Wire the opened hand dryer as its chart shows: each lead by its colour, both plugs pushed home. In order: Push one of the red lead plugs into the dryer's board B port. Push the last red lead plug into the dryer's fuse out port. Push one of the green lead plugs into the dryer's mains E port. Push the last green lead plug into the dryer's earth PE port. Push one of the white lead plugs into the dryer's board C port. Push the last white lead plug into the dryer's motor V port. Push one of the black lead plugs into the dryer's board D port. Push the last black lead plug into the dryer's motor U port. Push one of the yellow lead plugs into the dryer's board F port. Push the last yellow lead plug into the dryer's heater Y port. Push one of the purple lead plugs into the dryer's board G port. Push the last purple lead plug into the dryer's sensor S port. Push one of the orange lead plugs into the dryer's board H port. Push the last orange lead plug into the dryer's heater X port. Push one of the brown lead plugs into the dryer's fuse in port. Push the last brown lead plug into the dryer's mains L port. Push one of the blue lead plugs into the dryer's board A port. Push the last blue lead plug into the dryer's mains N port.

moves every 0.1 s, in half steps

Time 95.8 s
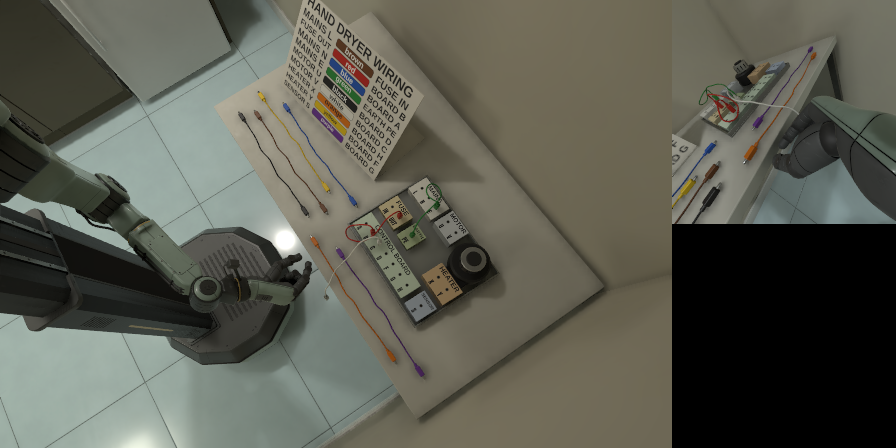C573 R451793309548549573576518438002t520542649i521571650m508553589r486548580e337745342

Rt500504500
Rt500504500i500495500
Rt500504500i500496500
Rt500504500i500495500
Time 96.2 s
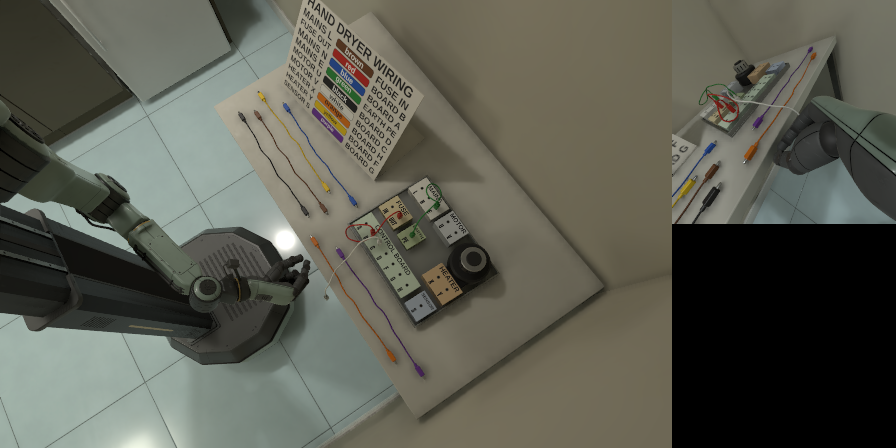C573 R451793309548549573576518438000t520546649i522566650m508553589r486548580e337745342

Rt500504500i501495500
Rt500503499i501496499
Rt501514495i502485494m500500497r500500498
Rt503526489i505474488m500500496r500500496
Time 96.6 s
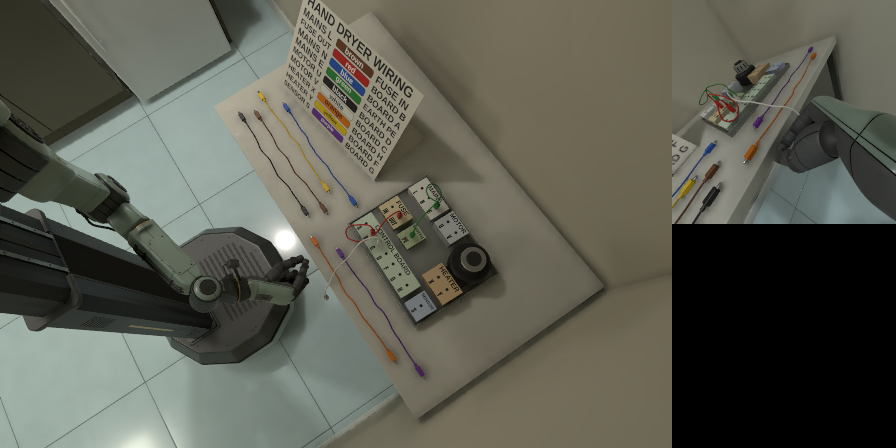C573 R451793309548549573576518438000t520549648i522562650m508553588r486548579e337745342

Rt504534484i507467483
Rm500500496r500500496
Rm500500496r500500497
Rr500500497
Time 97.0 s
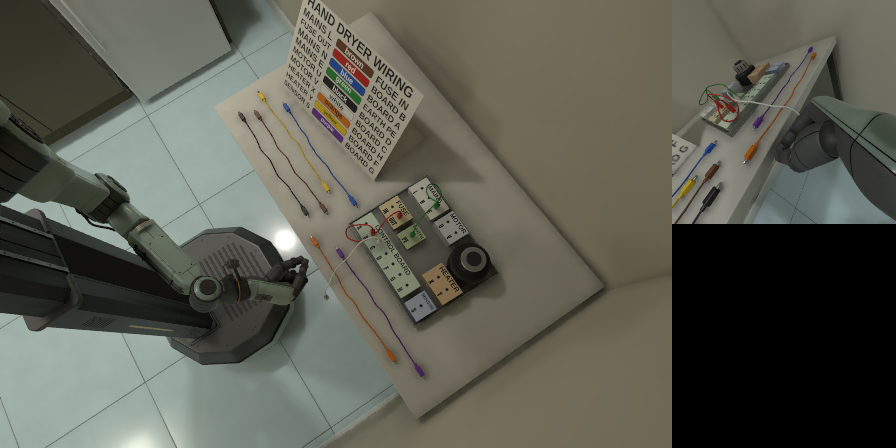C573 R451793309548550573576518438000t519550648i522562650m508553584r486548574e337745342

Rt505531485i506469484m500500497r500500497
Rt504522491i504479490m500500501r501500500
Rt502502498i501499498m500499505r500500504
Rt501488500i498513500m500500507r500500507
Rt501487501i498513501m500500506r500500506
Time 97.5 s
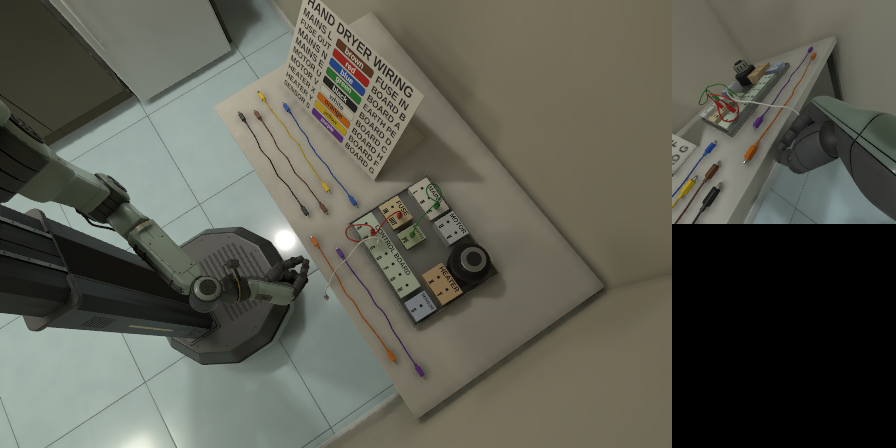C573 R451793309548549573576518438000t519549648i523563650m508552585r487548575e337745342

Rt500488501i498511501
hold
hold
hold
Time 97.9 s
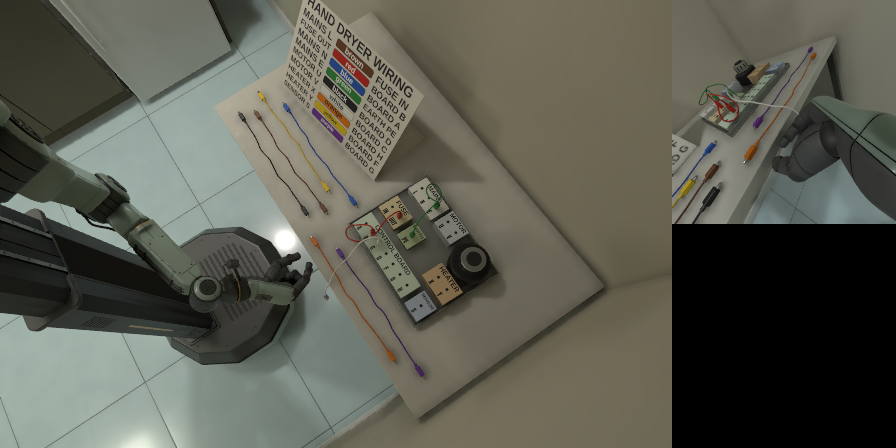C573 R451793309548549573576518438008t519536648i521575650m508553589r487548579e337745342

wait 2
R502498503
R505496504
hold
Rt500501500i500498500
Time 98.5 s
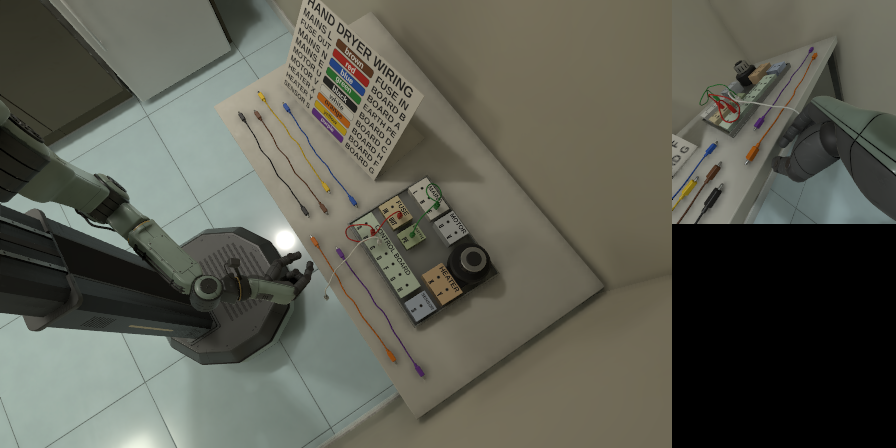C573 R452792310548550572576518438008t519536648i521575650m508553589r487548579e337745342

Rt500504500i500495500
hold
Rt500504500i501494500
Rt500503500i501494500
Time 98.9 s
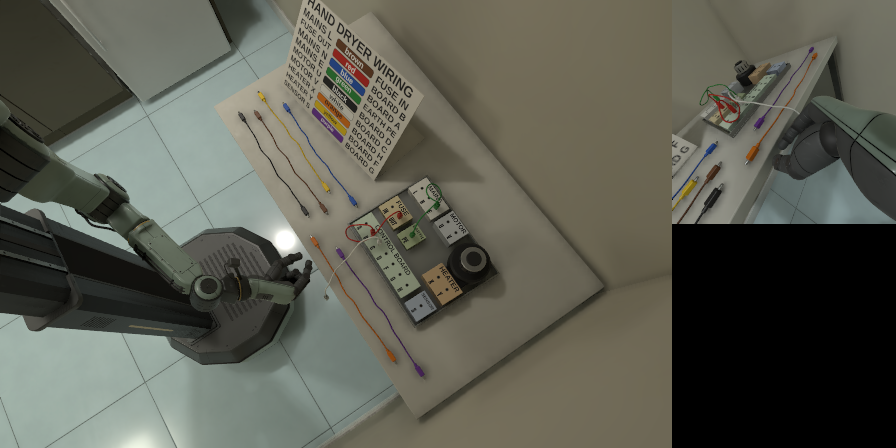C573 R452792310548549573576518438002t520540648i521570650m508553589r487548579e337745342

Rt500503500i501494500
Rt500503500i501494500
Rt500504501
Rt500504500
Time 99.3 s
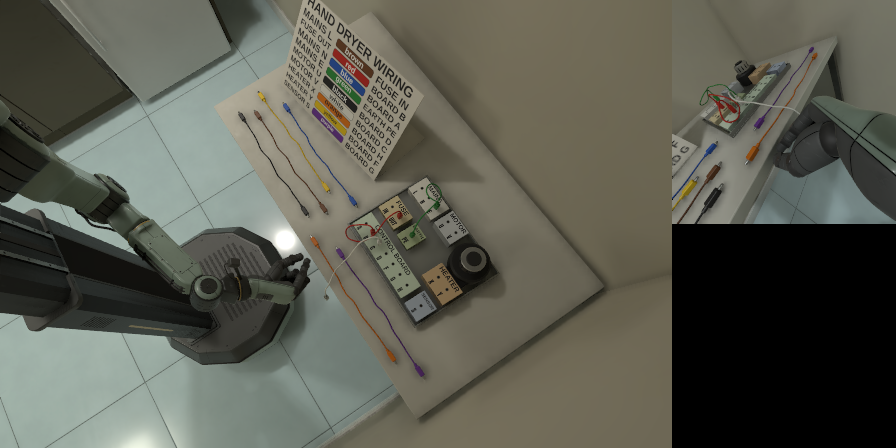C573 R452792310548549573576518438000t520543648i522564651m508553589r487548579e337745342

Rt500504500
Rt500504500i500499500
Rt500509497i501490497m500500499r500500499
Rt502520493i504479492m500500496r500500497
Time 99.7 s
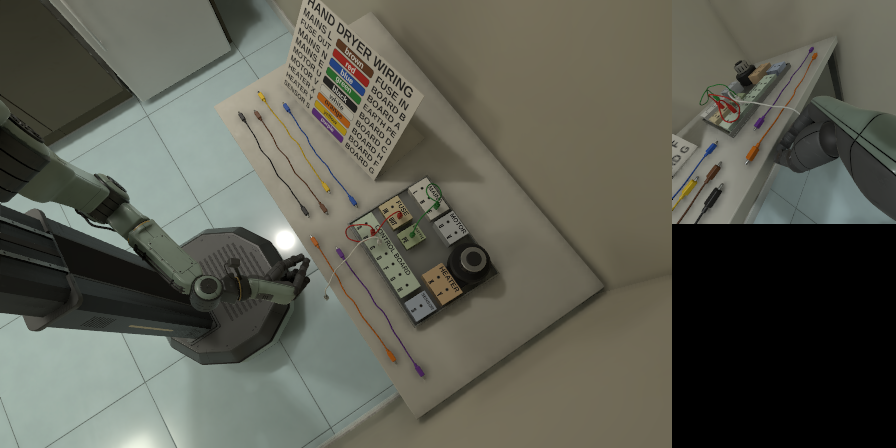C573 R452792310548549573576518438000t520547649i522563651m508553589r487548579e337745342

Rt504530486i506468485r500500496
Rt503522492i504480492m500500496
Rt501512496i501492497m500500496r500500497
Rt501511497i501493497r500501497
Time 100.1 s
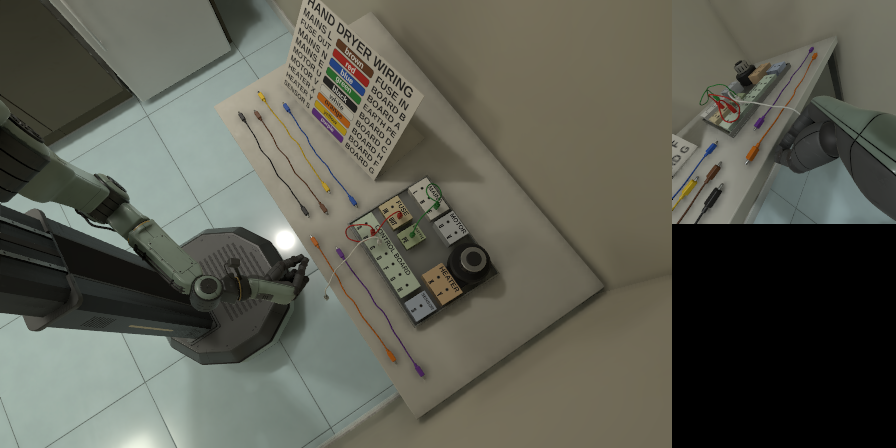C573 R452792310548549573576518438000t519547649i523560650m508553584r487548575e337745342

Rt501509497i501494498m500500499r500501498
Rt502509498i501495499r500501500
Rt501508498i500497499m500500502r500500502
Rt502513496i502491497
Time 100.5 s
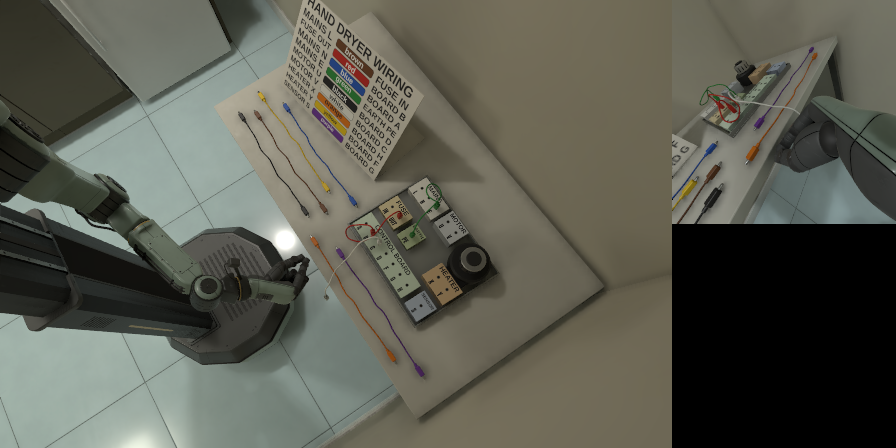C573 R452792310548549573576518438000t519548649i522562650m508553583r487549574e337745342

Rt505535484i507466483m500500499r500500499
R497500499t505534484i507466483m500500496r500501497
R486500492t504525489i504476489m500500498r500500498
R472502482t503505497i500498498m500499504r500499503
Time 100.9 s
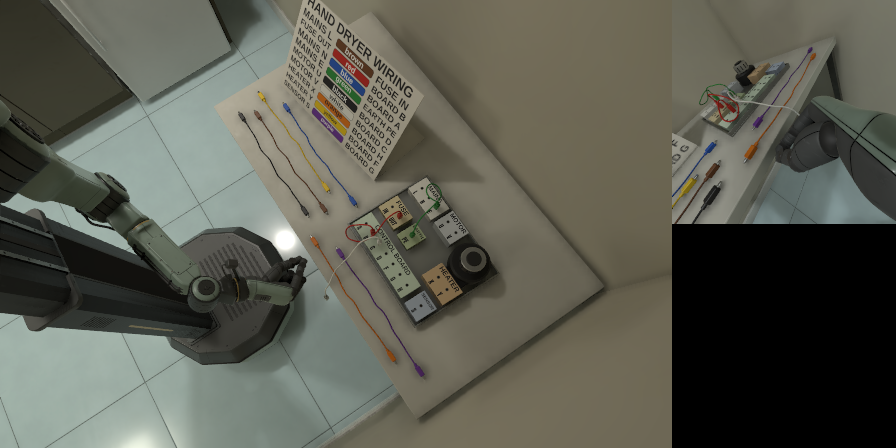C573 R450793308548549572576518438000t517549648i523561650m508553581r487550573e337745342

R463510474490496504500t502490500i498513500m500500507r500499506
R461524467480490505500t502487500i498518501m500500507r500499506
R478536457469484507500t501488501i498513500
R502544442461478510500r500500502
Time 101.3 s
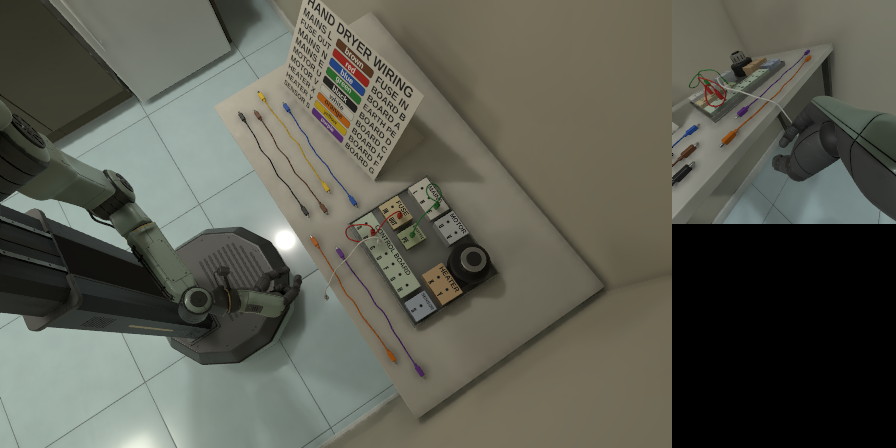C573 R443799300540564566581510442008t519537648i521576650m508553589r487548579e341745344

R524532429463478509500
R539514418470480504500
R542502420479486501500
R540496428486494499500
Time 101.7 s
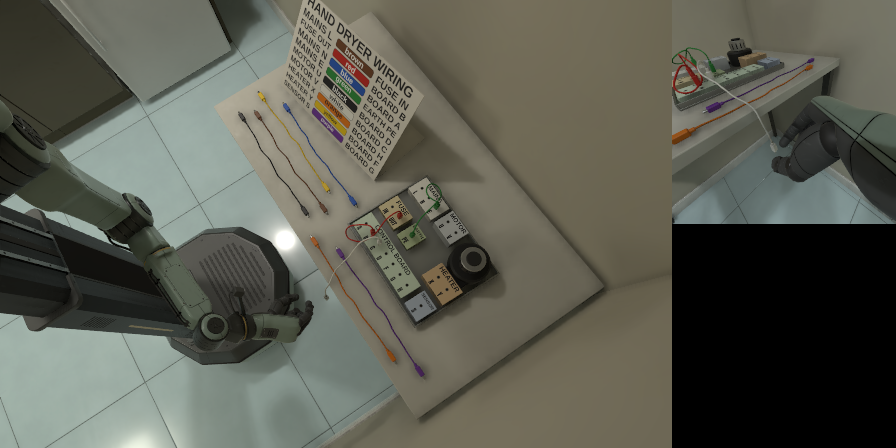C573 R451803282530576557588502452009t519536649i521576650m508553590r487549580e352748330

R534500453490500499500
R526508477493500500500
R515508493
hold
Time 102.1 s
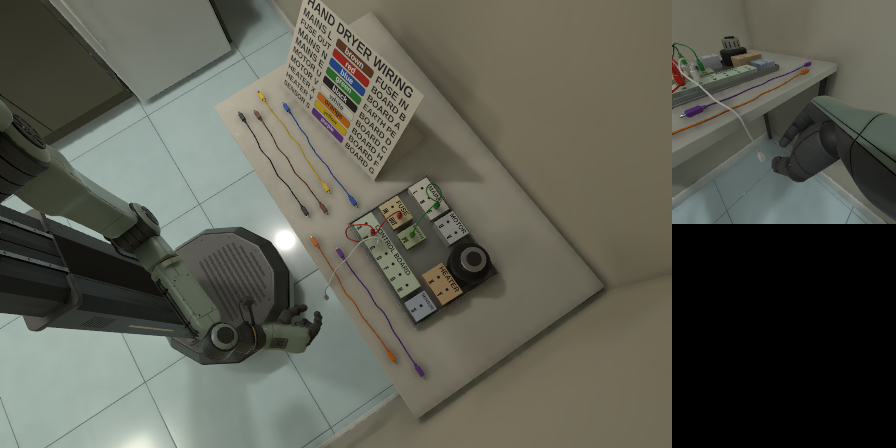C573 R456804277530579554588500452009t519536649i521576650m508553590r487549580e357749323

hold
hold
R508510514495506503500
R518522526489512505500
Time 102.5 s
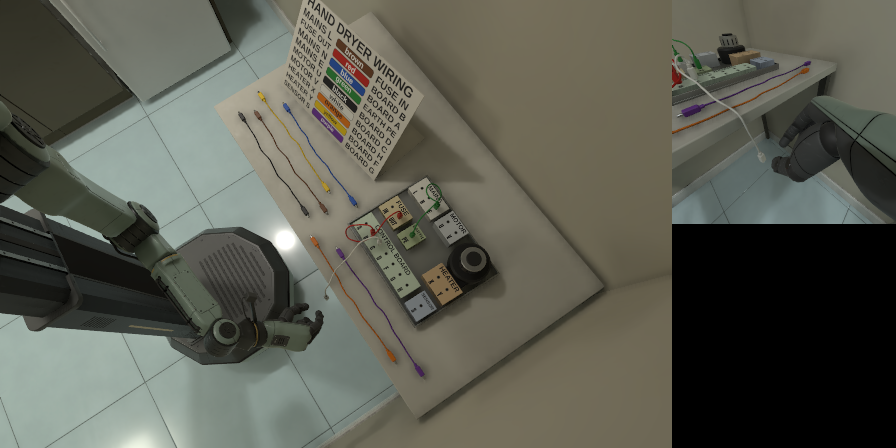C573 R457805279530581551586500450009t519536649i521576650m508553590r487549580e356749325

R524528535485516507500
R526530538484518508500
R524536535484516505500
R519538528488512503500
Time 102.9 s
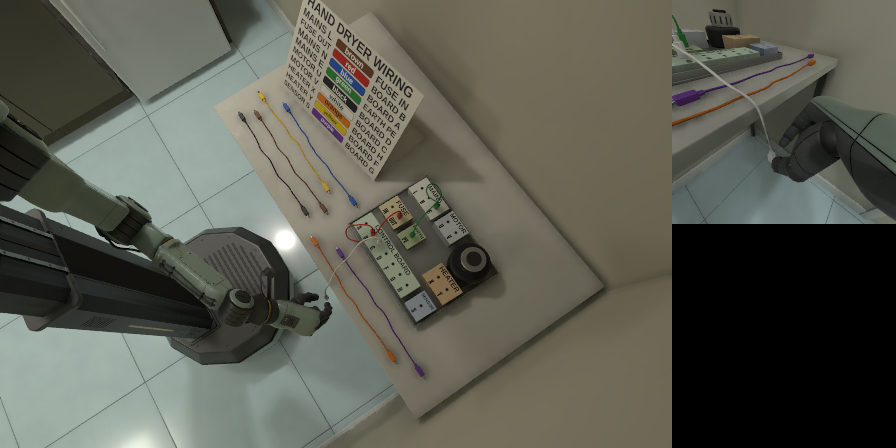C573 R462812285531587539581498441009t519536649i521576650m508553590r487549580e351748328

R514534522
R509524515t500502500
R504512507t500505500i500497500
R501504502
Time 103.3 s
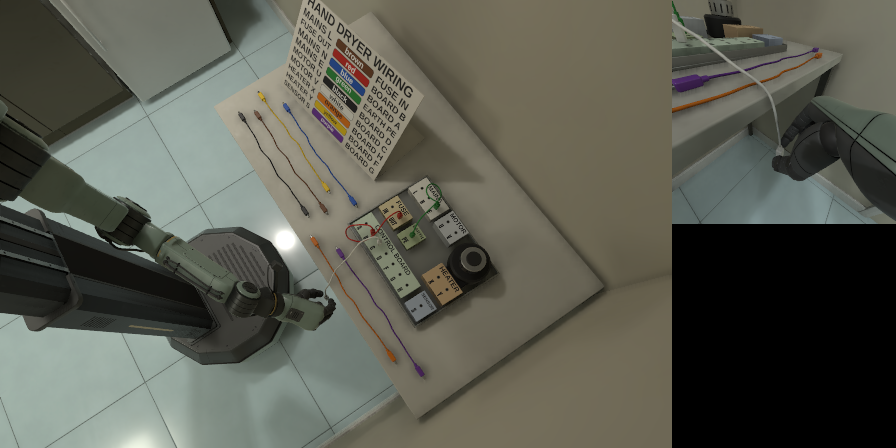C573 R464817289531588536579497439007t519538649i521576650m508553590r487549580e351748328

Rt500504500i500497500
Rt500504500i500496500
Rt500504500
Rt500504500i500496500
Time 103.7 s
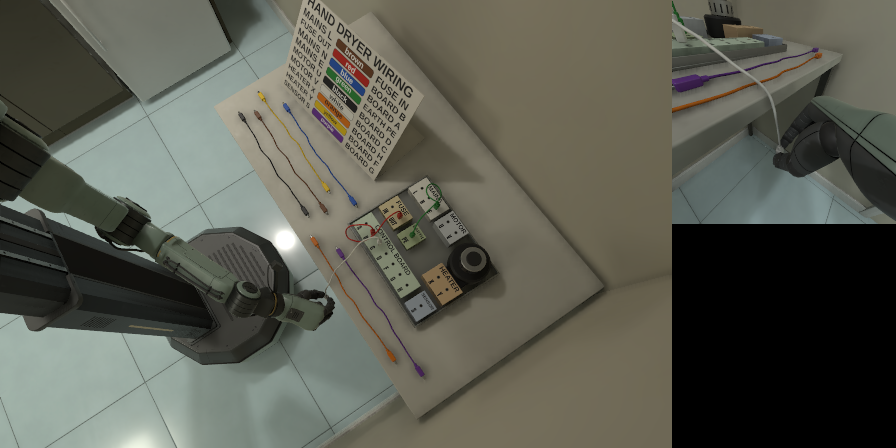C573 R464817289531588536579497439000t519543649i521572650m508553589r487549580e351748328

Rt501505499i501495499
Rt502517494i503483494m500500497r500500497
Rt503528487i505472487m500500496r500500496
Rt504531486i506469485
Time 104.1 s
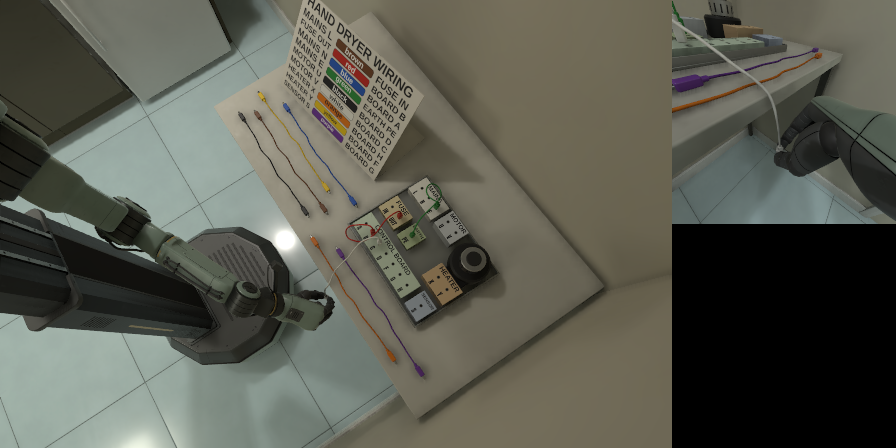C573 R464817289531588536579497439000t519545648i523570650m508553587r487549577e351748328

Rt505531486i505468485m500500496r500500496
Rm500500496
Rt509530487i505469485m500500496r500500497
Rm500500496r500500497
